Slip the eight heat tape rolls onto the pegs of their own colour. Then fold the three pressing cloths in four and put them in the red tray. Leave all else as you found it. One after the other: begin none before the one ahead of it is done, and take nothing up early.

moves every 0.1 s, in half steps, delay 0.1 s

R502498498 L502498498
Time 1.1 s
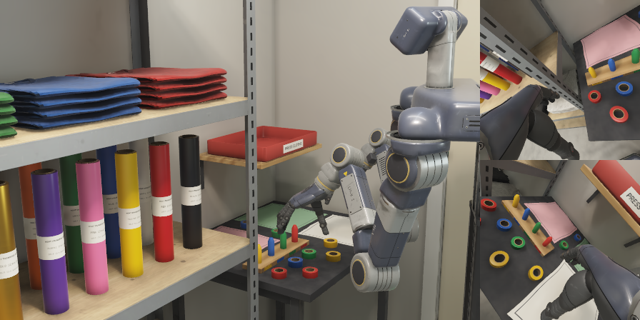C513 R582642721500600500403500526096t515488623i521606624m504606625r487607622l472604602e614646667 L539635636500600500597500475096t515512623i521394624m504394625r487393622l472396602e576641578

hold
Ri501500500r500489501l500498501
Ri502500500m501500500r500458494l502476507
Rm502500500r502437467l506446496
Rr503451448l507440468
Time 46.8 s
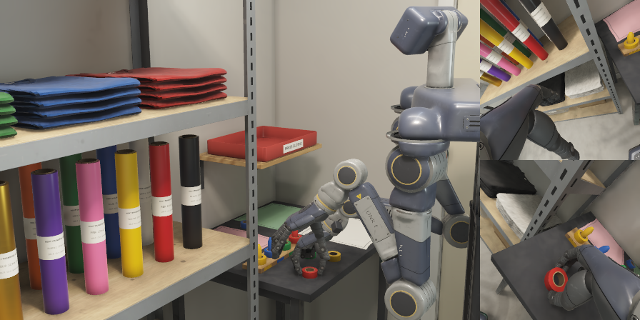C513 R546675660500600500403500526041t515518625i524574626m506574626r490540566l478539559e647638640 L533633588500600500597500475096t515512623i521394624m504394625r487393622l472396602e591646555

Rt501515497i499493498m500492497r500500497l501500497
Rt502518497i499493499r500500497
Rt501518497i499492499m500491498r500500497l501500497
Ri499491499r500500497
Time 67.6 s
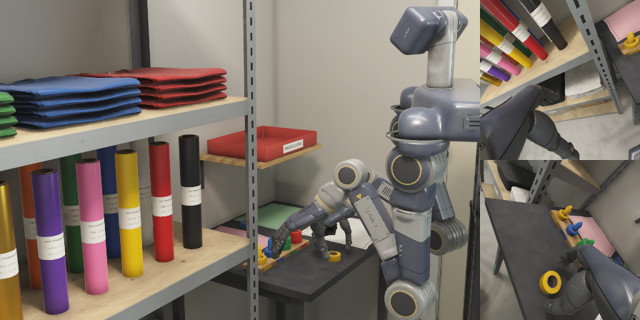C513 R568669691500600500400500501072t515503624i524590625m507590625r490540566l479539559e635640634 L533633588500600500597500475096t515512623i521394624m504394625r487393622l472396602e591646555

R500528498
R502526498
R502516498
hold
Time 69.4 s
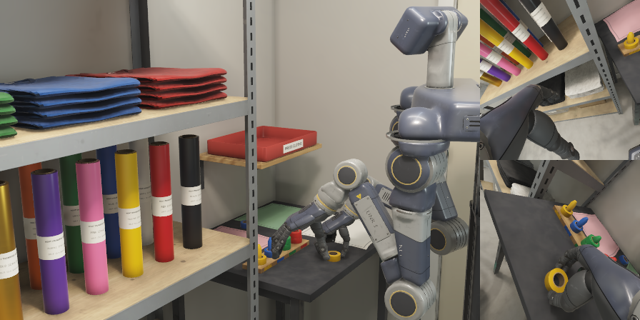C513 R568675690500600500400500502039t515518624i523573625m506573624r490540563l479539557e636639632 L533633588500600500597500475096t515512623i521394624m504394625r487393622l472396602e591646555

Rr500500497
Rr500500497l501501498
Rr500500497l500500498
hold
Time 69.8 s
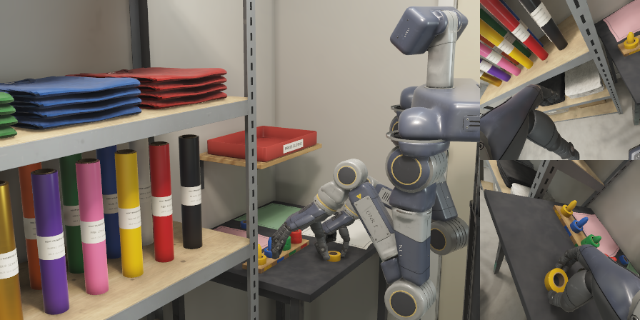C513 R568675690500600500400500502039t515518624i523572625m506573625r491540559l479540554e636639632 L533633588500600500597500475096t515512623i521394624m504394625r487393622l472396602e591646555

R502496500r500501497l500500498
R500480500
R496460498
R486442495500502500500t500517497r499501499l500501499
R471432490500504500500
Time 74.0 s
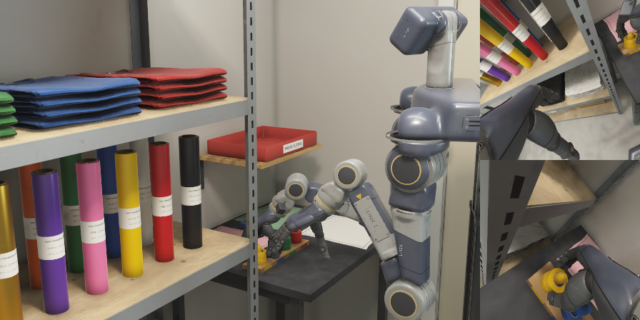C513 R509667677500600500403500525044t515516624i524575625m506575625r490543556l478542551e606645664 L533633588500600500597500475096t515512623i521394624m504394625r487393622l472396602e591646555

Rt500489500i500512500m500512500r500498504l500499504
Rt500489500i500513500m500512500r500499504l500499503
Rm500509500r500498506l501498505
Rt500497500r500500504l500500503
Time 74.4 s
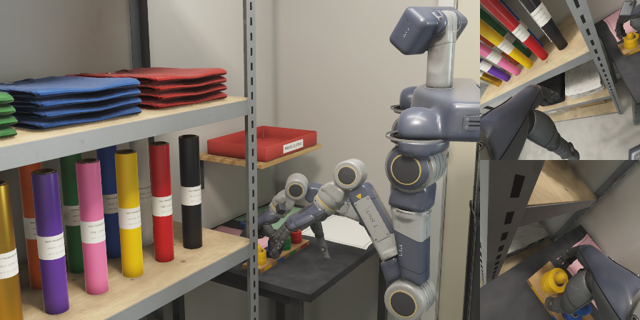C513 R509667677500600500403500525068t515505624i524588625m506588625r490541560l478540554e606645664 L533633588500600500597500475096t515512623i521394624m504394625r487393622l472396602e591646555

Rr500500503l500500503
Rr500500502l500500502
Rr500500502
Rr500500502l501500501
Rl501500501
Rr500499501
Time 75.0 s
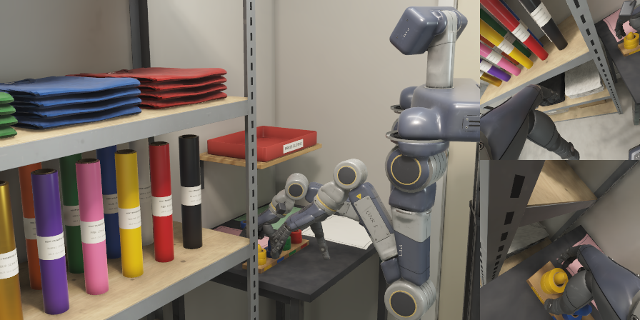C513 R509666677500600500403500525070t515504624i524589625m506589625r490541566l479540559e606645664 L533633588500600500597500475096t515512623i521394624m504394625r487393622l472396602e591646555

Rr500499501l500499501
R502496500
R502478498
R504458500
R511442511500502500500
R522438527500506502500
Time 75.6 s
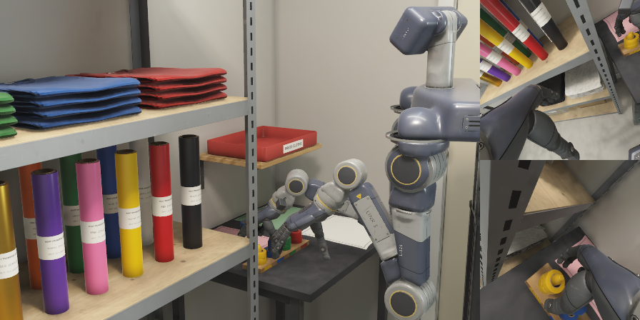C513 R510661677500600500403500525070t515504624i524589625m506589625r490540566l479539559e604645665 L533633588500600500597500475096t515512623i521394624m504394625r487393622l472396602e591646555

R535458546500508504500
R546486563502510504500
R551496573502512504500
R551496575502512506500
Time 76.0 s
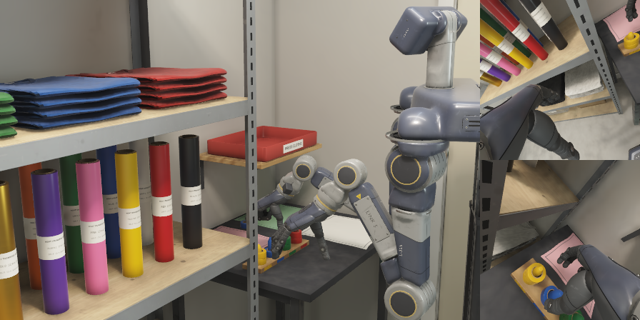C513 R518653688497600501405497532070t515504624i524589625m506589625r490540566l479539559e608645664 L533633588500600500597500475096t515512623i521394624m504394625r487393622l472396602e591646555

R551496577502512506500
R551496577502512506500
R551498579502512506500
R549500579502512506500
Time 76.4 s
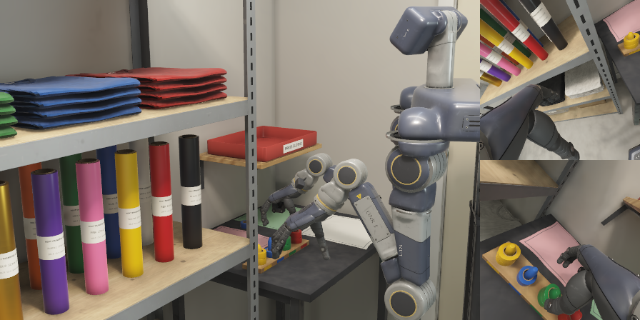C513 R528653705493600503409492540070t515504624i524589625m506589625r490540566l479539559e612646662 L533633588500600500597500475096t515512623i521394624m504394625r487393622l472396602e591646555

R537502582504510508500
R525506583507510510500
R517510583507510510500
R513514583507510510500
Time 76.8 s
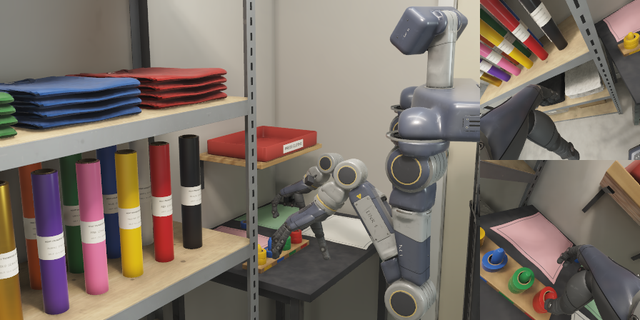C513 R536654723487599507413485547070t515504624i524589625m506589625r490540566l479539559e612646662 L533633588500600500597500475096t515512623i521394624m504394625r487393622l472396602e591646555

R505516582507510512500
R495520578507508512500
R480532569504506508500
R466544558502504504500e484494533
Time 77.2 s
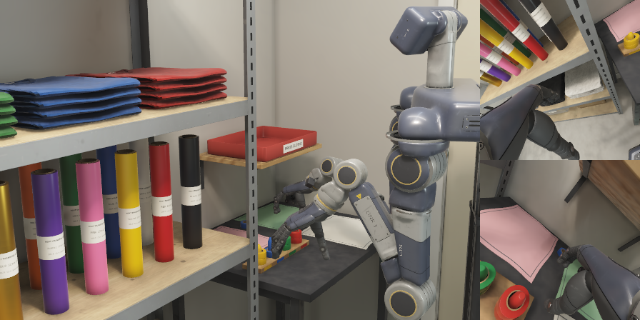C513 R535658741480597512417477551070t515504624i524589625m506589625r490540566l479539559e609645667 L533633588500600500597500475096t515512623i521394624m504394625r487393622l472396602e591646555

R457546545502502504500
R458542533
R465530522
R475520516502500502500
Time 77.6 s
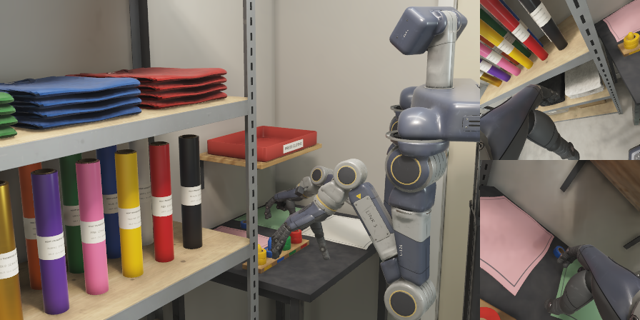C513 R527668751479597513418475552070t515504624i524589625m506589625r490540566l479539559e605643674 L533633589500600500597500475096t515512623i521394624m504394625r487393622l472396602e591646555

R486510507
hold
hold
hold
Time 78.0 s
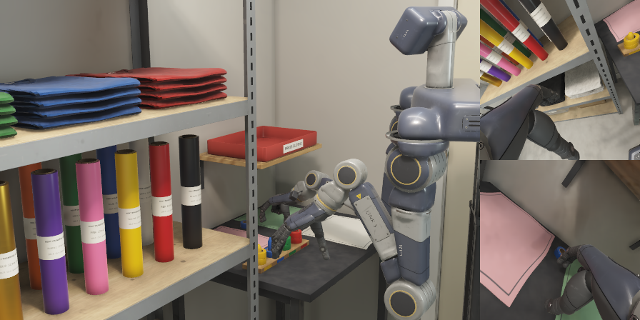C513 R524670753478597514419474552070t515504624i524589625m506589625r490540566l479539559e604643674 L533633589500600500597500475096t515512623i521394624m504394625r487393622l472396602e591646555

hold
R500498498
hold
R498496496
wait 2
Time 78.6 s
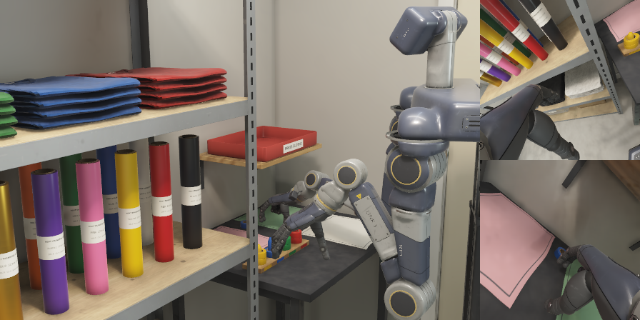C513 R524670753478597514419474552070t515504624i524589625m506589625r490540566l479539559e604643674 L533633589500600500597500475096t515512623i521394624m504394625r487393622l472396602e591646555

hold
R494500506
R483500517
R470500526
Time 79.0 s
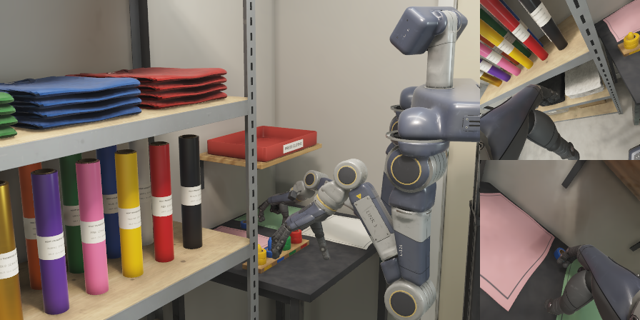C513 R522670754478597514419474552070t515504624i524589625m506589625r490540566l479539559e602642676 L533633588500600500597500475096t515512623i521394624m504394625r487393622l472396602e591646555

R462500530
R458500531
R456498531
R456498533
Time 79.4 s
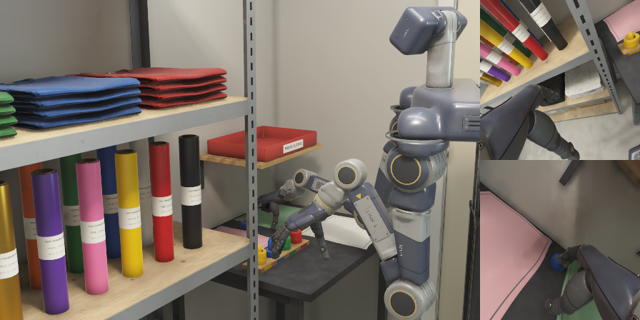C513 R513671762478597513419474552070t515504624i524589625m506589625r490540566l479539559e595638684 L533633589500600500597500475096t515512623i521394624m504394625r487393622l472396602e591646555

R460498533
R464500528
R467500524
R473500516
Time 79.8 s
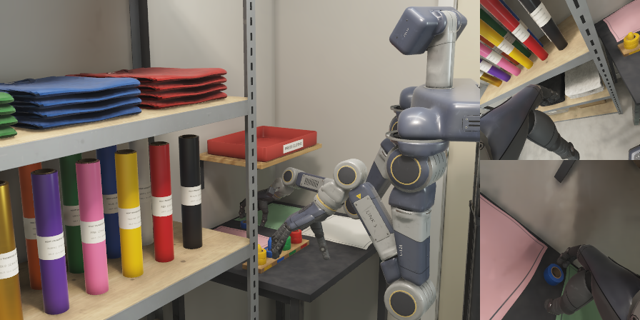C513 R504671769478597513419474552070t515504624i524589625m506589625r490540566l479539559e589631692 L533633589500600500597500475096t515512623i521394624m504394625r487393622l472396602e591646555

R481498509
R490498505
hold
hold
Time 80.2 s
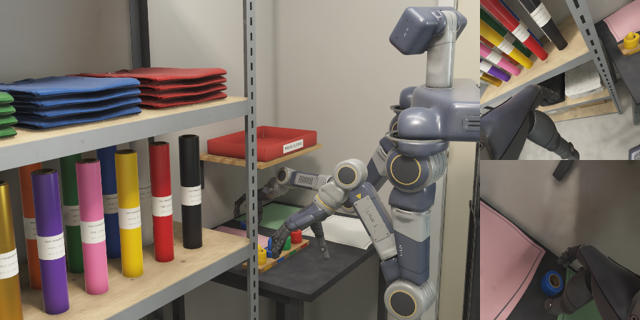C513 R501671770478597514419474552070t515504624i524589625m506589625r490540566l479539559e586629694 L533633589500600500597500475096t515512623i521394624m504394625r487393622l472396602e591646555

hold
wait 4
R502500500498500496500t500503500i500498500m500499500
R500502502496500492500t500508500i500495500m500496500r500500499l500500499
R498504502493500488500t500503500i500498500m500498500r499500500l501500500
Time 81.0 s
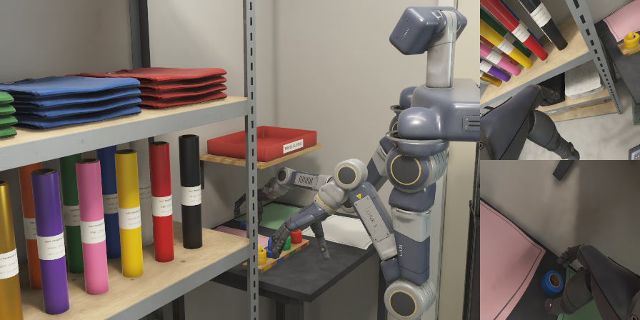C513 R502672771480597513418476552068t515506624i524588625m506589625r490540566l479539559e585628695 L533633589500600500597500475096t515512623i521394624m504394625r487393622l472396602e591646555

R496506502493500486500t500509500i500495500m500495500r500500498l500501499
R496508502493500486500t500498500i500501500m500499500r500500501l500500501
R498508502491500487500i500501500m500501500r500500501
R498504500493500488500m500502500
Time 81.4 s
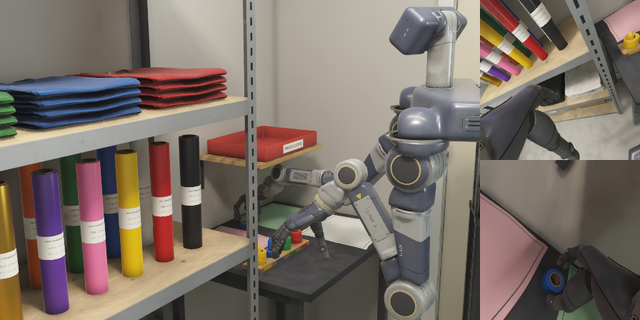C513 R501674771490599507416488553059t515510625i524585625m506585625r490540566l478539559e581622699 L533633589500600500597500475096t515512623i521394624m504394625r487393622l472396602e591646555

R498502498496500492500
hold
hold
hold
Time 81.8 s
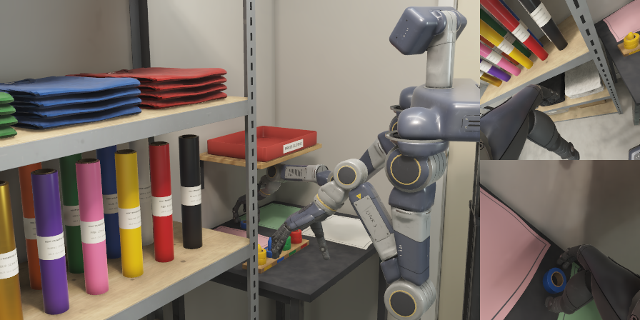C513 R501675771494600503416493554064t515507624i524586625m506586625r490540566l478539560e579619701 L533633589500600500597500475096t515512623i521394624m504394625r487393622l472396602e591646555

Rt500509500i500491500m500492500
Rt500512500i500487500m500488500
Rt500512500i500488500m500488500
Rt500510500i500495500
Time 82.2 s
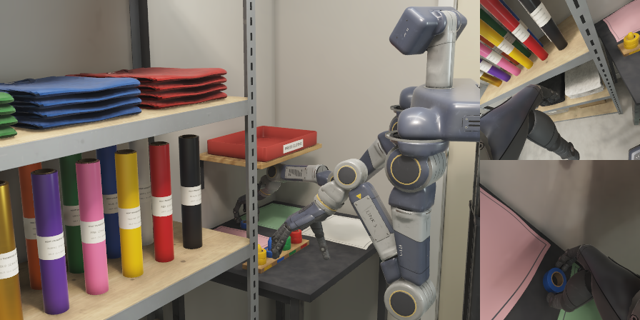C513 R501675771494600504416493554042t515517625i524575625m506575625r490540566l478539560e579619701 L533633589500600500597500475096t515512623i521394624m504394625r487393622l472396602e591646555

Rt500498500i500501500m500495500
Rt500501499i500498499m500499499
Rt501508498i499494499m500496498r500500498l501501498
Rt501517497i499491499m500494498r500500497
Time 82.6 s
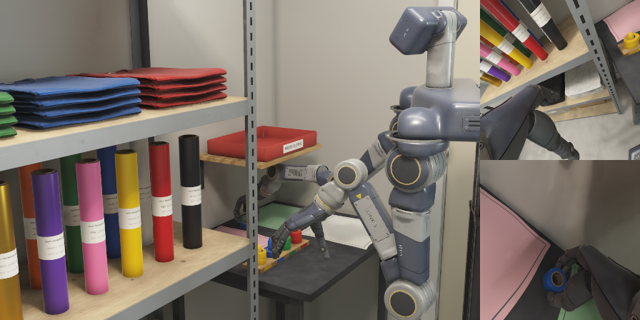C513 R501675771494600504416493554041t515518624i524574625m506573625r490540566l479539559e579619701 L533633589500600500597500475096t515512623i521394624m504394625r487393622l472396602e591646555

Rt501517497m500493498r500500497l501500497
Rt501517497i499491499m500492499r500500497l501500497
Rt501517497i499490498r500500497
Rr500500497l500500498
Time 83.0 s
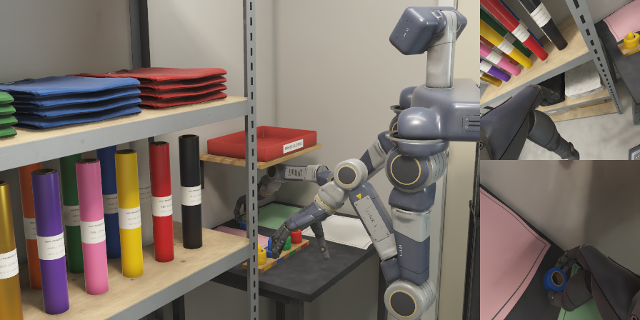C513 R501675771494600504416493554039t515519624i524573625m507572625r490540562l479540556e579619701 L533633589500600500597500475096t515512623i521394624m504394625r487393622l472396602e591646555

Rr500500497l500500498
R502494496502500502500
R506490494504500508500r500501497l500501498
R517486487509500513500
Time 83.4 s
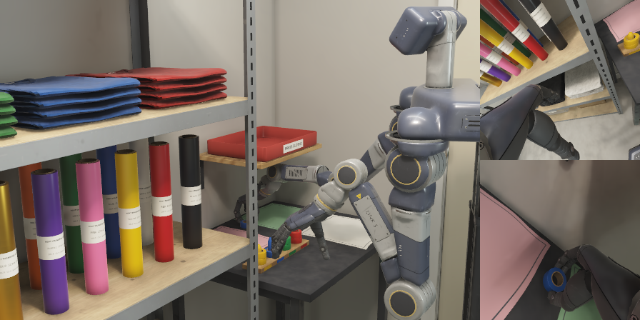C513 R501674771492600505416490554039t515519624i524573625m507572625r490540559l479540553e581621699 L533633589500600500597500475096t515512623i521394624m504394625r487393622l472396602e591646555

R533480478511500517500
R548480463509500513500m499493497r500501499l500501499
R559486450504500508500
R563492448
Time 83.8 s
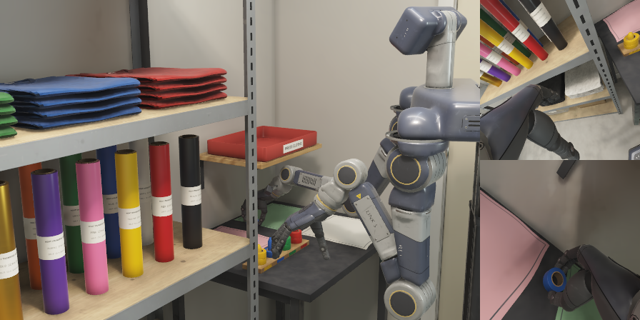C513 R510671764482598512418479553038t515518624i524573625m506571625r490541557l478541552e592635688 L534633589500600500597500475096t515512623i521394624m504394625r487393622l472396602e591646555

R563494452t502518496m500493498r500501499l500501499
R561488454498498498500
R557476452
R551464453498498496500
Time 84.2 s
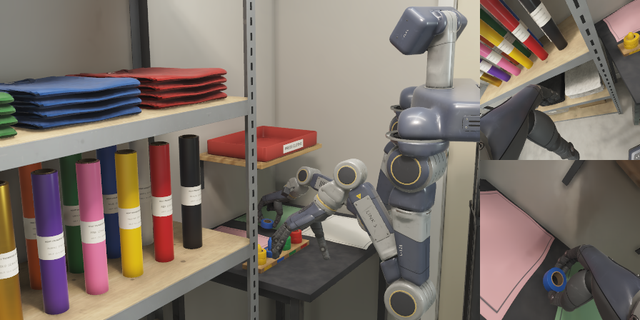C513 R522668754482598511417479552038t515519624i524573625m506572625r490542556l478542551e601642678 L533633589500600500597500475096t515512623i521394624m504394625r487393622l472396602e591646555

R545456453498496496500
R541454451498496496500
R537454448496496496500
R529458442496492494500
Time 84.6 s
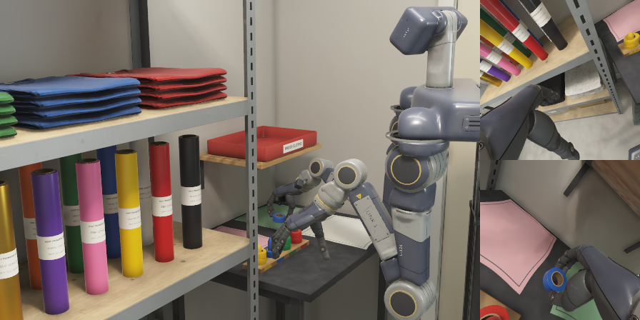C513 R531658743484598510416482551038t515519624i524573625m506572625r490542556l478542551e606644672 L533633589500600500597500475096t515512623i521394624m504394625r487393622l472396602e591646555

R514464435496490492500
R504472430496490492500
R501476426496488492500
R497482424496486494500
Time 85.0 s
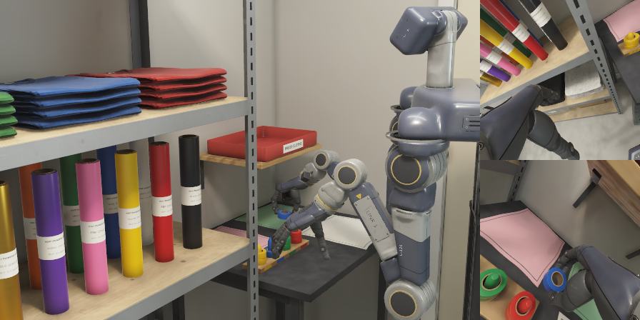C513 R533652728489599506411487544038t515519624i524573625m506572625r490542556l478542551e608645668 L533633588500600500597500475096t515512623i521394624m504394625r487393622l472396602e591646555

R489488425498486494500
R481494425498486494500
R474496427498486496500
R468498428498486498500
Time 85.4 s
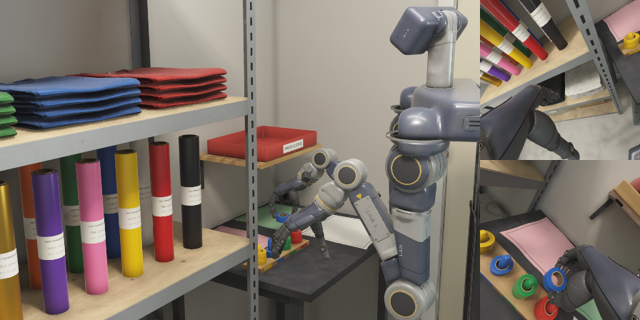C513 R529651712492600503407491535038t515519624i524573625m506572625r490542556l478542551e609645666 L533633588500600500597500475096t515512623i521394624m504394625r487393622l472396602e591646555

R468500430498486498500
R472502434498488498500
R476506439500490498500
R481512449
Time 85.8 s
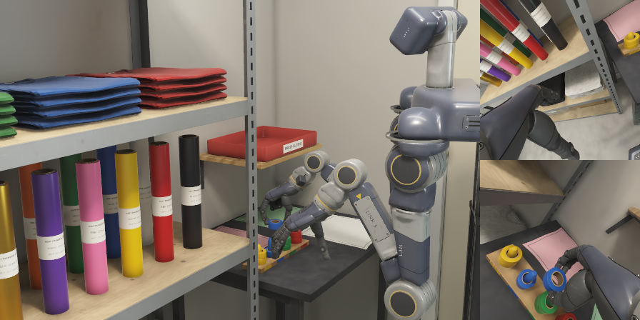C513 R522651698493600502404493526038t515519624i524573625m506572625r490542556l478542551e609645665 L533633588500600500597500475096t515512623i521394624m504394625r487393622l472396602e591646555

R488516461
R495512476
R497504490
hold
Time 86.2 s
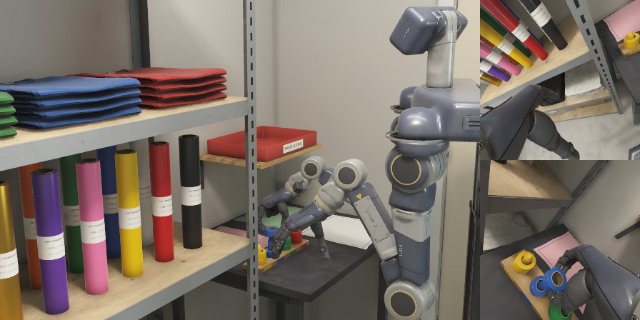C513 R520654692494600502404493526038t515519624i524573625m506572625r490542556l478542551e610646663 L533633588500600500597500475096t515512623i521394624m504394625r487393622l472396602e591646555

hold
hold
R502508500
R500518502
R502528502
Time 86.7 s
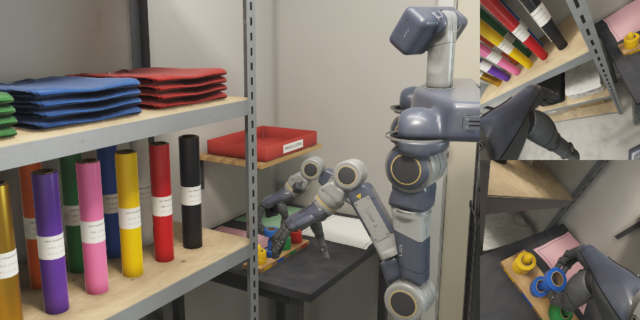C513 R520655692494600502404493526038t515519624i524573625m506572625r490542556l478542551e611646663 L533633588500600500597500475096t515512623i521394624m504394625r487393622l472396602e591646555

R504534500
R504538498
R504536498
R502528500
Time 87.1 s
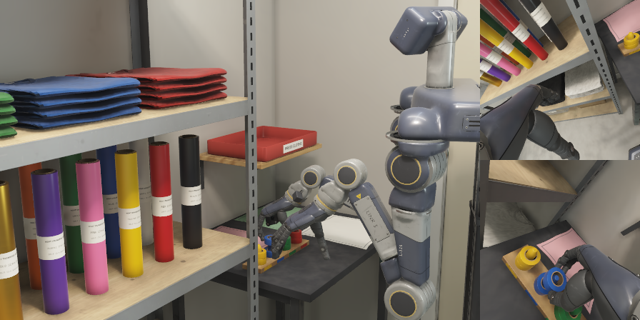C513 R520663692494600502404493526038t515519624i524573625m506572625r490542556l478542551e614646660 L533633588500600500597500475096t515512623i521394624m504394625r487393622l472396602e591646555

R500518502
hold
hold
hold
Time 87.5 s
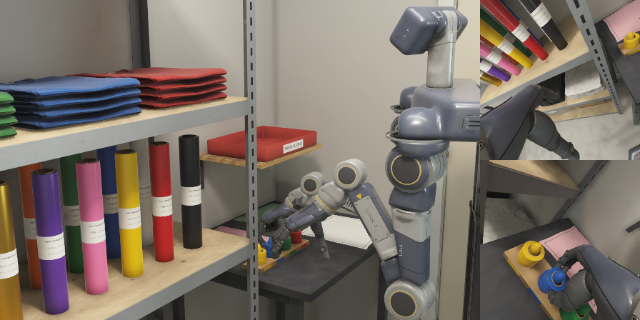C513 R520666693493600502404493526040t515518624i524574625m506572625r490542556l478542551e615646660 L533633588500600500597500475096t515512623i521394624m504394625r487393622l472396602e591646555

Rt501509499i499495499m500497499
Rt499500500i500499500m500499500
Rt500498500i500501500m500501500
Rt500498500i500503500m500503500
Rt500497500i500504500m500504500
R502500498t500493500i500508500m500509500r500499502l500499501
Rt500488500i500513500m500514500r500497503l501498504
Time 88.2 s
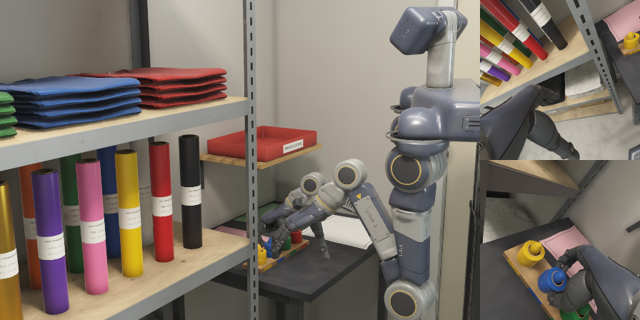C513 R520667693494600502404493526049t515514624i524579625m506578625r490542557l478542551e615646660 L533633588500600500597500475096t515512623i521394624m504394625r487393622l472396602e591646555

Rr500499506l500499503
R502498500t500495500r500500504l501498505
Rr500499503l500500503
Rm500501500r500500502l500500503
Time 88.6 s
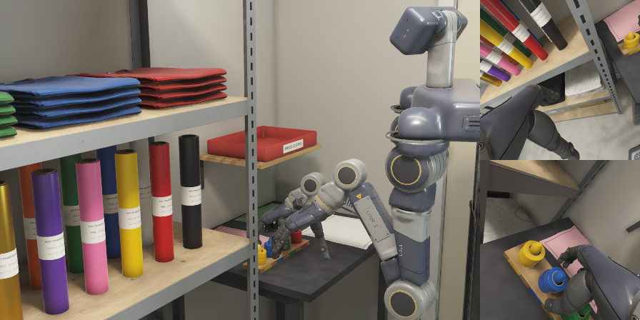C513 R520667693493600502404493526069t515504624i524589625m506589625r490540562l478540556e615646660 L533633588500600500597500475096t515512623i521394624m504394625r487393622l472396602e591646555

Rr500500502l500500502
Rr500500502
Rr500500502
Rl500500501
hold
Rr500500501
R500490498t500509500i500491500m500492500l501499501
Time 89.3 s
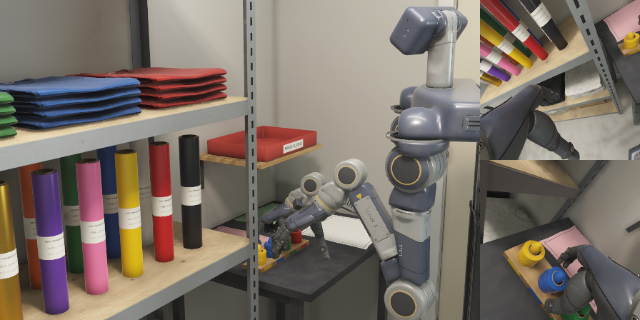C513 R520667693493600502404493526070t515504624i524589625m506589625r490540566l478540559e615646660 L533633588500600500597500475096t515512623i521394624m504394625r487393622l472396602e591646555

R500472498t500513500i500488500m500488500
R502452496t500512500i500488500m500488500
R508434496t500502500i500499500m500499500l500500499
R528436494500498502500t501507499i499497499m500497499r500501498l500501498
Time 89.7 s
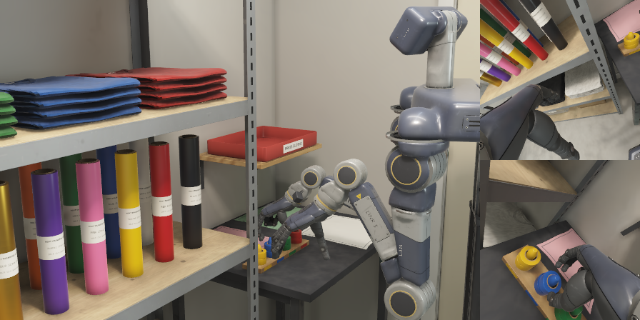C513 R520657692493600502404493526046t515516624i524577625m506577625r490540566l479539560e612646662 L533633588500600500597500475096t515512623i521394624m504394625r487393622l472396602e591646555

R555458489500500504500t500503500i500497500m500497500r499500500l500501500
R573480485500500504500t500504500i500496500r499500500l501500500
R579488483502500504500t500499501r500500501l500499501
R573494483502500504500t500505500i500498500m500498500
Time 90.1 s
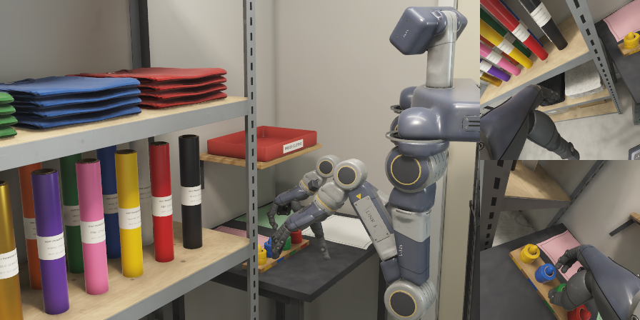C513 R534651689490599503404489525039t515520624i524574625m506575625r490540566l479539559e621646655 L534633588500600500597500475096t515512623i521394624m504394625r487393622l472396602e591646555

R565496484500500504500t500499500i500501500m501500500
R553498487500500504500i500501500
R541500489m500501500
R528500496
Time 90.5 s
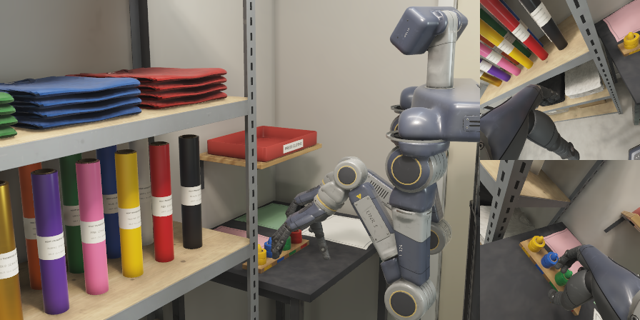C513 R546651686487599504404486525040t515519624i524575625m507574625r490540566l479539560e633644645 L533633588500600500597500475096t515512623i521394624m504394625r487393622l472396602e591646555

hold
hold
hold
R502500498
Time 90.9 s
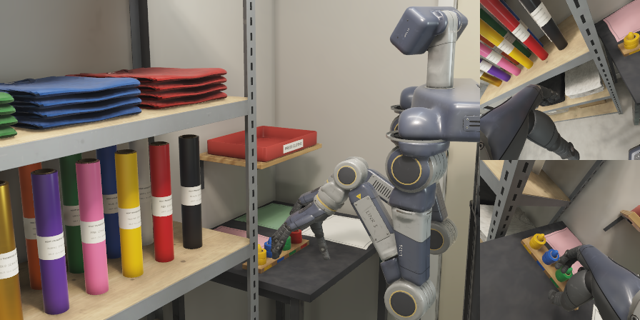C513 R547650686487599504404487525040t515519624i524575625m506575625r490540566l479539560e634643644 L533633588500600500597500475096t515512623i521394624m504394625r487393622l472396602e591646555

B500499499
R502500498500500502500 B499493493
B497482483
R504500506 B494468471
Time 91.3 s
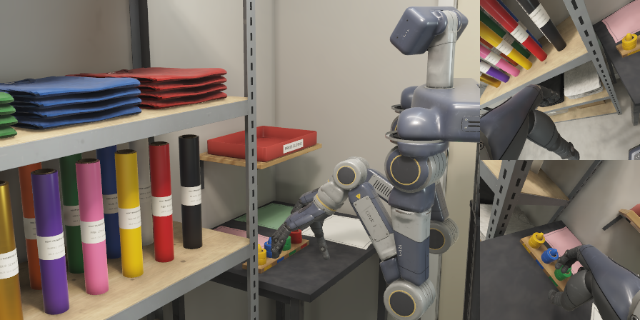C513 R550650690487599505405486528040t515519624i524575625m506575625r490540566l479539560e637643646 L534634592501600500596500472096t515512623i521394624m504394625r487393622l472396602e591646559

B491457460
B489448451
B487442445
B486439442
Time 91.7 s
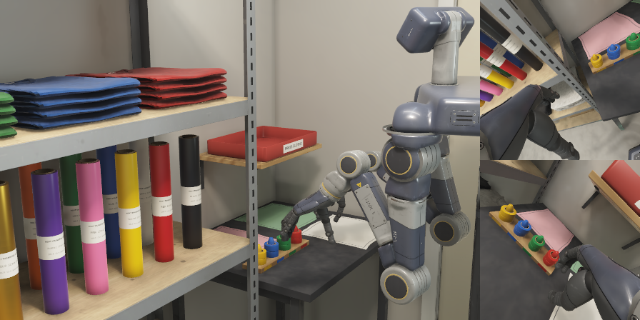C513 R574651720487599506410486541040t515519624i524575625m506575625r490540566l479539560e653643663 L545633626500600500591500459096t515512623i521394624m504394625r487393622l472396602e596646584

B486440442
B488443446
B489449452
B491458460
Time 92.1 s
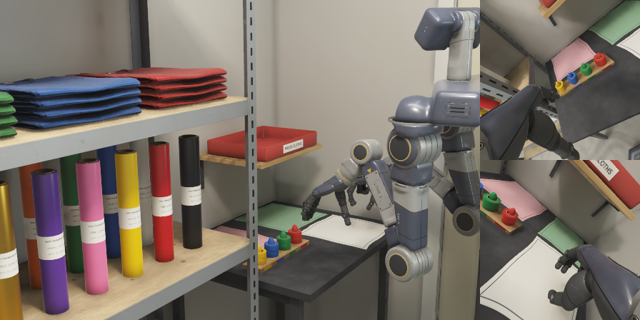C513 R607651749488599508418486555040t515519624i524575625m506575625r490540566l479539560e675643680 L563633661500600499583500445096t515512623i521394624m504394625r487393622l472396602e606646610

B494469470
B497482483
hold
hold
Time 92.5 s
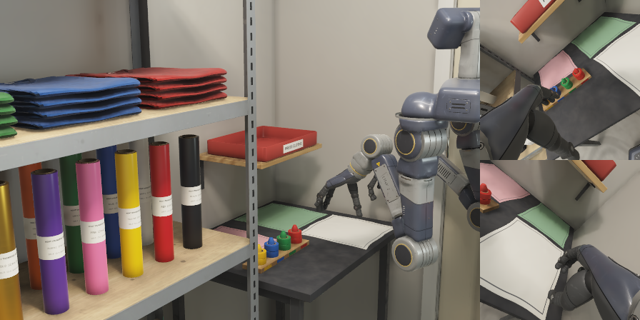C513 R620651758488599508421486560040t515519624i524575625m506575625r490540566l479539560e684643685 L570633673500600499580500440096t515512623i521394624m504394625r487393622l472396602e611646620

hold
hold
hold
hold
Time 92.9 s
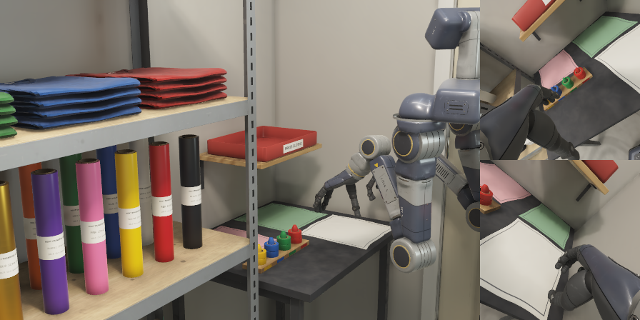C513 R619651757489599508421486560040t515519624i524575625m506575625r490540566l479539560e684643685 L570633672500600500580500440096t515512623i521394624m504394625r487393622l472396602e610646619

hold
hold
hold
hold
